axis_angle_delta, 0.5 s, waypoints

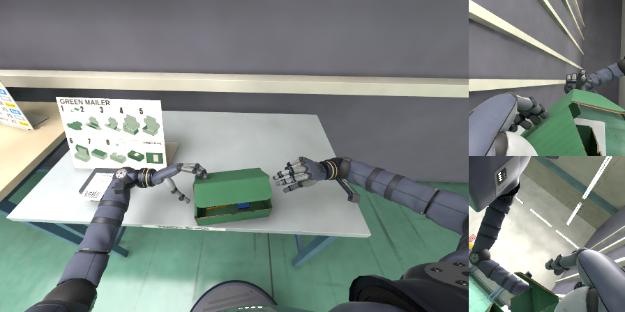R 390 -211 167, 1 89 -46, -16 46 87, 96, tips 15 -12 123, 24 104 125, 6 106 125, -10 40 66, -22 39 59. L 452 58 129, -46 -73 -51, -44 69 -58, 84, tips 15 3 124, 21 -96 125, 4 -96 126, -12 -96 121, -28 -96 107. Base. Head -10 48. Camera 127 -14 626, 66 -12 -74, -17 -98 0

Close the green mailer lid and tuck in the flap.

right position: 0.8 4.0 -1.6; rotation: -0.60 -0.39 0.70 17.7; thumb: 0.0 0.0 0.0; index: 0.0 0.1 0.0; middle: 0.0 0.0 0.0; ring: 0.0 0.0 0.0; little: 0.0 0.0 0.0
left position: 0.0 0.0 -0.1; rotation: 0.72 0.67 -0.19 0.3; gripper: 8.2; thumb: 0.0 0.0 0.0; index: 0.0 0.3 0.0; middle: -0.1 0.1 0.0; ring: 0.0 0.0 0.0; little: -0.1 -0.2 -0.1
base: 0.0 0.0 0.0
head: 0.1 0.0
